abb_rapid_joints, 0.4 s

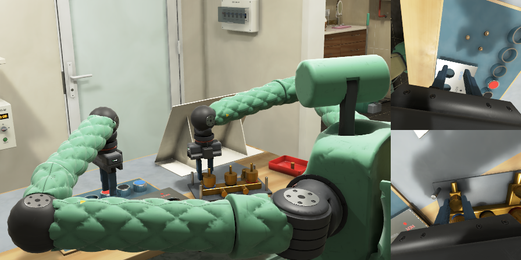R joints 109 55 -105 126 -81 84 107, 620 -212 51, 0 0 -100, -61 -79 0, 27. L joints 98 46 -86 112 99 -97 136, 709 169 123, 0 0 -100, 94 -35 0, 38. Torso joints 516. Camera -335 1214 737, 55 -79 -29, -83 -56 -3
T_ROB_R: MoveAbsJ [109.3,54.6,-105.3,125.5,-81.2,83.9,106.7], vmax, fine, tool0;
T_ROB_R: g_MoveTo 26.7;
T_ROB_L: MoveAbsJ [98.3,46.3,-85.6,111.7,99.1,-97.2,135.6], vmax, fine, tool0;
T_ROB_L: g_MoveTo 37.7;
Set_torso [516.1];

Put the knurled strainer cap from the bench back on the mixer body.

T_ROB_R: MoveAbsJ [110.0,54.4,-106.4,125.7,-81.2,83.2,140.3], vmax, fine, tool0;
T_ROB_R: g_MoveTo 0.0;
T_ROB_L: MoveAbsJ [98.2,46.3,-85.7,111.8,98.9,-97.1,135.6], vmax, fine, tool0;
Set_torso [518.4];
